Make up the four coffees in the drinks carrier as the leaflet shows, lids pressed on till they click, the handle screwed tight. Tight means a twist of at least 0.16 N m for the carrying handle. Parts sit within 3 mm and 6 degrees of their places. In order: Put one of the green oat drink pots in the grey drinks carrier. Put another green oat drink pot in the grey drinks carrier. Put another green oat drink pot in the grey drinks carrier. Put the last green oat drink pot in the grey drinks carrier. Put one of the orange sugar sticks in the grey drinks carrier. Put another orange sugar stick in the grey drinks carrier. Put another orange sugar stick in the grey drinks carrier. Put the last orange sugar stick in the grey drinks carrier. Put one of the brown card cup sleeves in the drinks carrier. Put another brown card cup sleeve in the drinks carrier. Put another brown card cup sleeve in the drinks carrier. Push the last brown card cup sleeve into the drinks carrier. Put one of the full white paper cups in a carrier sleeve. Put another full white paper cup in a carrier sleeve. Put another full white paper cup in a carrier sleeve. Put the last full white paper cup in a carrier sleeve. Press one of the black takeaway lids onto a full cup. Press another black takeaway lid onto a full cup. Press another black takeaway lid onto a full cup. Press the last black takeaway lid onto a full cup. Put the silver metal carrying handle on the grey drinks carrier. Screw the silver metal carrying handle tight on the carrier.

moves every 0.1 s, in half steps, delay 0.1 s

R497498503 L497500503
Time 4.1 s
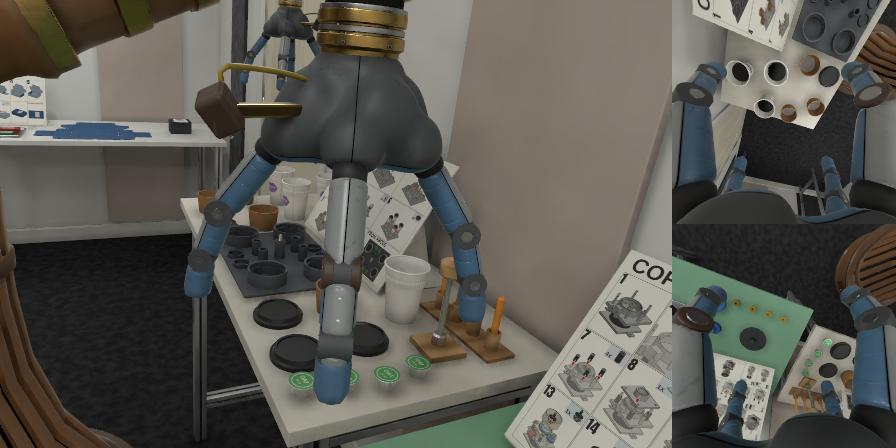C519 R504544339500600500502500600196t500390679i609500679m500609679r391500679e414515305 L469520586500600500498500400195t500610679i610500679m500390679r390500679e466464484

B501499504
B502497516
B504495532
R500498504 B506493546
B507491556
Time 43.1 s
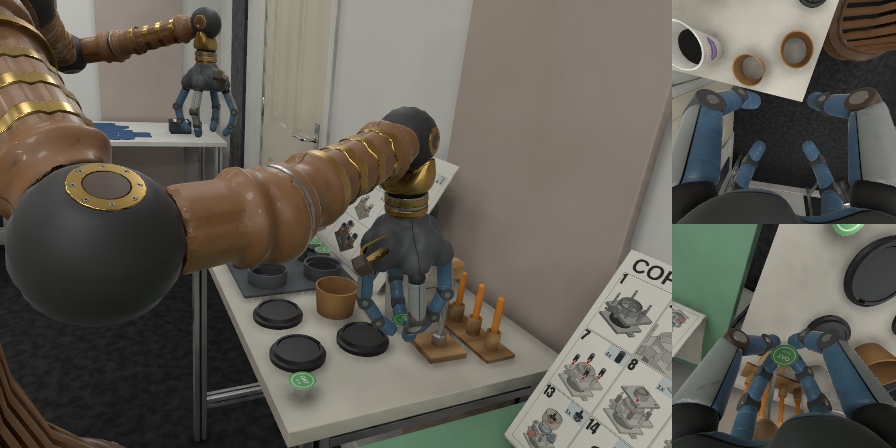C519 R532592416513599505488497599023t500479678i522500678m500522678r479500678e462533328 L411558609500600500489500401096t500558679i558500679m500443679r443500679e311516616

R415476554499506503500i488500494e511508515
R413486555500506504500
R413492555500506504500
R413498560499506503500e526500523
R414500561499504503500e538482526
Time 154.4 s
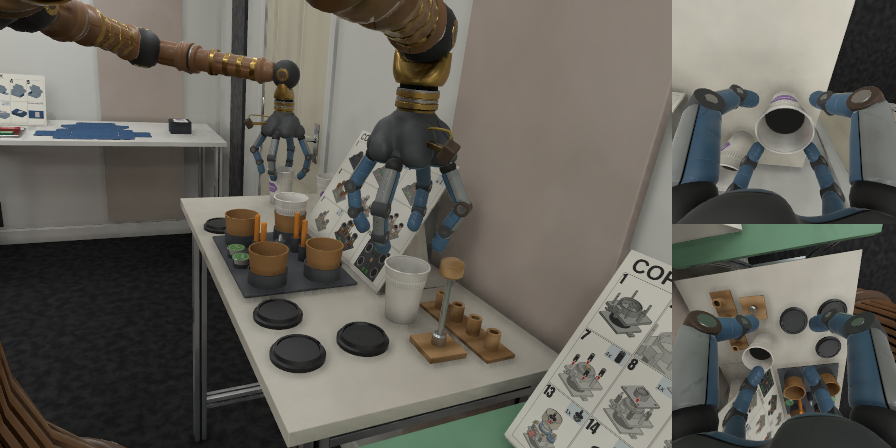C519 R530561426501600500413501549101t500440679i560500678m500560679r440500678e480479333 L466587617500600500403500523102t500561679i560500679m500439679r440500679e361508622

hold
Lt500498500i497500500m500503500r503500500
Lt500492500i491500500m500508500r508500500
Lt500488500i488500500m500512500r512500500
Lt500488500i488500500m500512500r512500500
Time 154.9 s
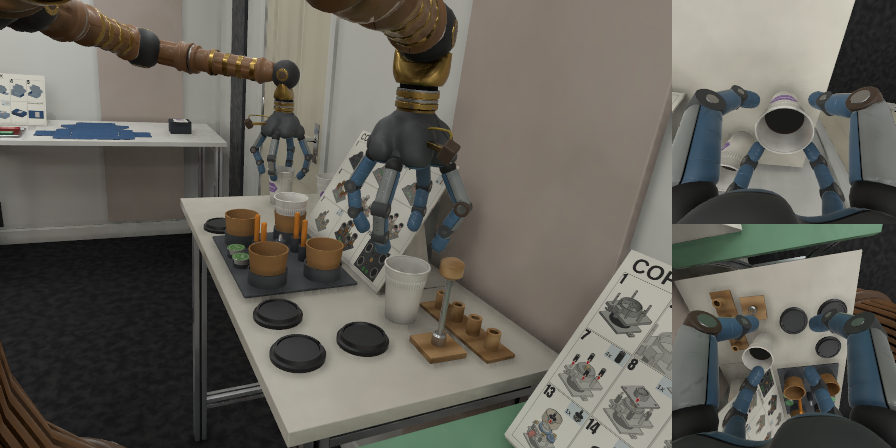C519 R530561426501600500413501549101t500440679i560500678m500560679r440500678e480479333 L466587617500600500403500523096t500558679i557500679m500442679r443500679e361508622

Lt500488500i487500500m500512500r512500500
Lt500489500i489500500m500512500r512500500
Lt500500499i497500498m500503498r503501498
Lt500497497i493500496m500507496r508501496
Lt500493496i488500494m500512494r513500494
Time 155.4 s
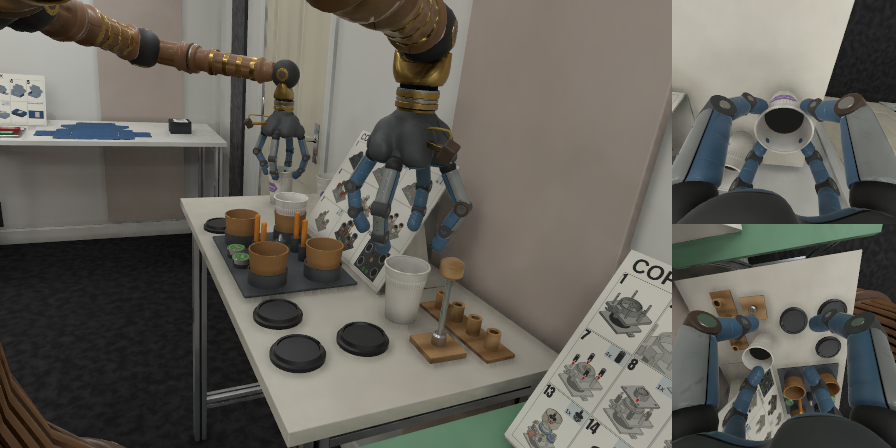C519 R529561426501600500413501549101t500440679i560500678m500560679r440500678e480479333 L466587617500600500403500523072t500545680i545500680m500454680r453500680e361508622

Li489500496m500511496
L497494499m500510497
L497478499r511499497
L498460495
L495446476
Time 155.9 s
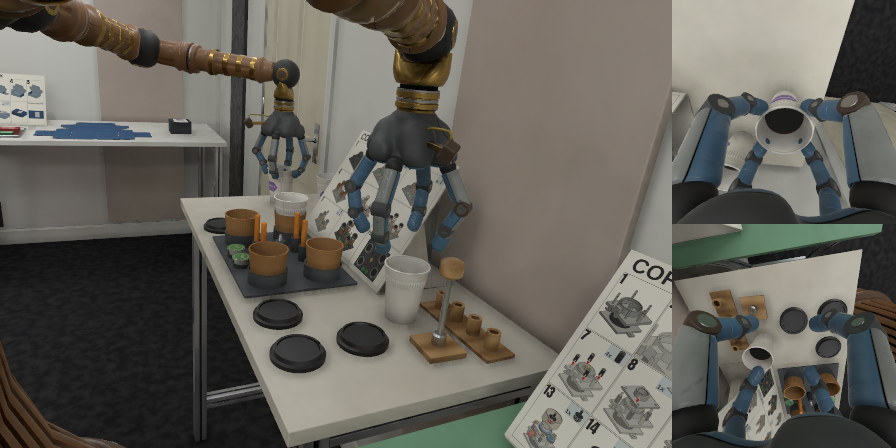C519 R530561426501600500413501549101t500440679i560500678m500560679r440500678e480479333 L466586617500600500403500523071t500545678i544500678m500455678r455500678e361507622

L491438456e506470504
L489444432e510474502
L485456414e515482500
L484466406e519488498
L485472406e521494497
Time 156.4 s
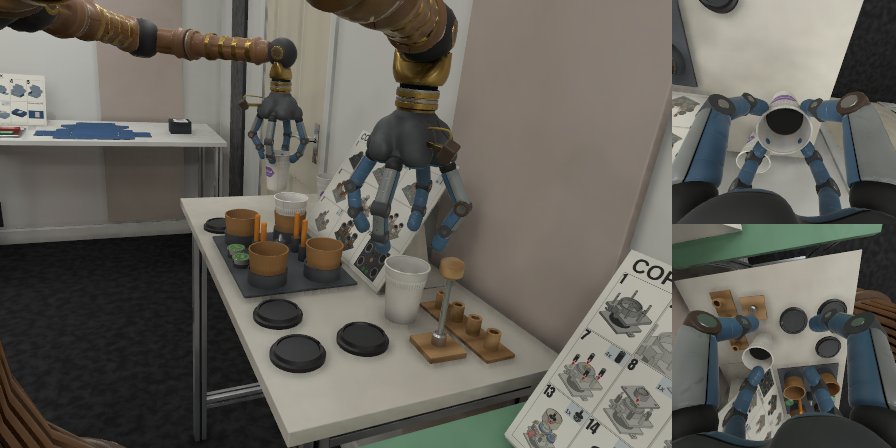C519 R529561426501600500413501549101t500440679i560500678m500560679r440500678e480479333 L464572603501600501403500523070t500545678i543500678m500455678r456500678e361501623

L485476404e526498495
L485476404e532494494
L485476404
L483478405
L485478404
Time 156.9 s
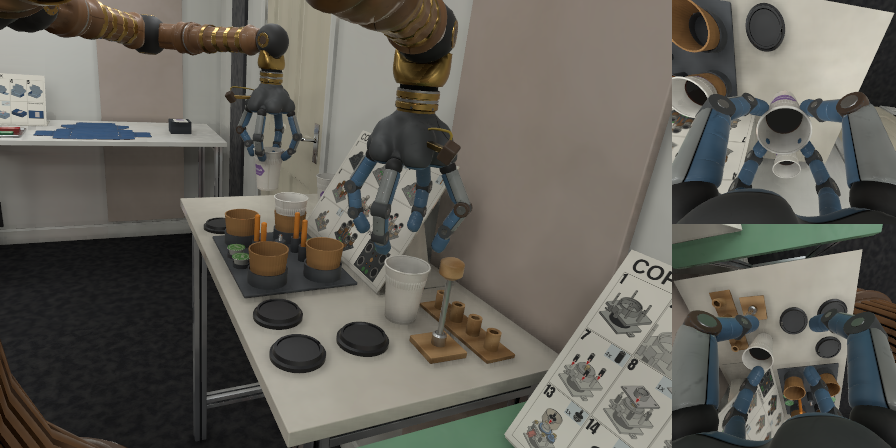C519 R530561426501600500413501549101t500440679i560500678m500560679r440500678e480479333 L460565577501600501403501523070t500545678i543500678m500455678r456500678e366499623

L485478404e550490488
L485476404
L485476406
L483478405
L483482405
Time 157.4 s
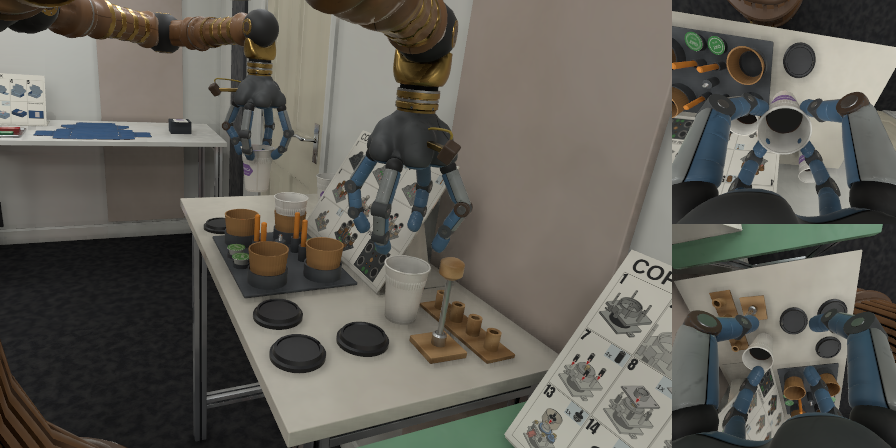C519 R530561426501600500413501549101t500440679i560500678m500560679r440500678e480479333 L457560550501600501403501523069t500544678i543500678m500455678r456500678e379497619

L484494406e566496472
L484510413
L490528439
L492540468
L494528492498500501500
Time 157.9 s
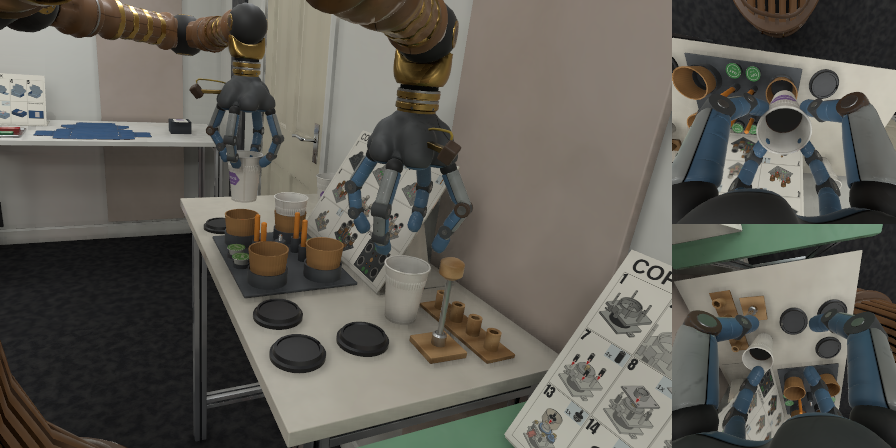C519 R530561425501600500413500549101t500440679i560500678m500560679r440500678e480479333 L453561526501600501403500523069t500544678i543500678m500455678r456500678e395497612

L496508500
hold
hold
L498508501
L497520503500502500500i492500497m498509497
